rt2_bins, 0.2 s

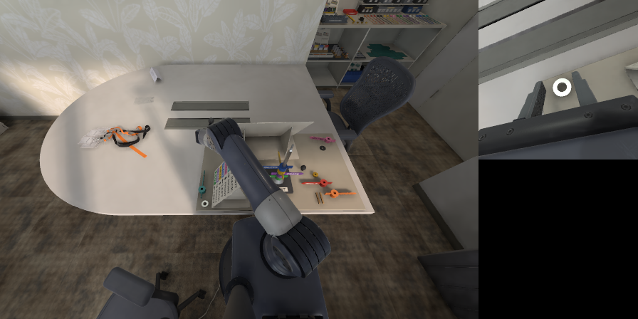R 727 328 59, 74 -5 -67, -7 -100 0, 44. Base. Head 0 56. Camera 13 155 818, 56 0 -83, 0 -100 0

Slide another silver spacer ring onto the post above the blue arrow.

0 129 128 124 127 129 127 152 128 128 128 128 128
